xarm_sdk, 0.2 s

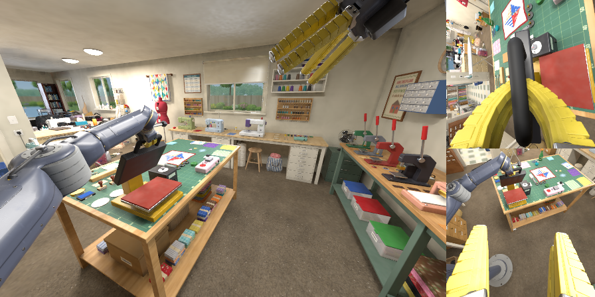R 429 -205 1575, 60 45 -66, 55 -83 -8, 110. L 952 285 1290, 69 28 -67, -39 -63 -67, 0. Camera 112 -14 1528, 94 -14 -32, -15 -99 0
right.set_servo_cartesian([429.0, -205.4, 1575.0, -173.3, -48.2, 28.2])
right.set_gripper_position(849)
left.set_servo_cartesian([951.6, 285.2, 1289.7, -134.8, -19.0, -49.6])
left.set_gripper_position(0)

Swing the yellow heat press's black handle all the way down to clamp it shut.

right.set_servo_cartesian([429.0, -205.4, 1575.1, -173.3, -48.2, 28.2])
left.set_servo_cartesian([946.3, 277.1, 1281.7, -134.4, -18.7, -49.7])
